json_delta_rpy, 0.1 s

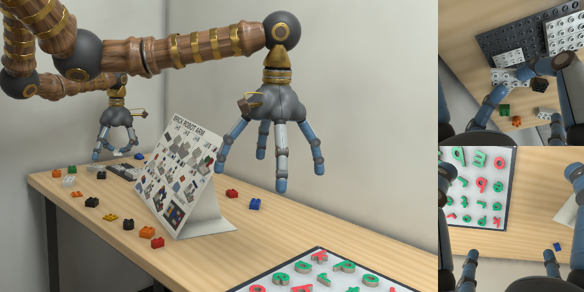R 630 26 269, 0 0 -100, 0 100 0, 195, tips 0 -110 179, 109 0 179, 0 109 179, -109 0 179. L 199 800 78, 0 -2 -100, 89 -46 1, 25, tips 0 23 163, 134 0 167, 0 -22 163, -133 0 168. Base. Camera 429 -851 540, 10 96 -25, 99 -9 5

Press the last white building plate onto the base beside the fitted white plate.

{"left": {"position": {"x": 8.5, "y": 6.5, "z": -12.3}, "rotation": {"roll": 0.0, "pitch": 0.0, "yaw": 6.1}, "grip": 0.05}}
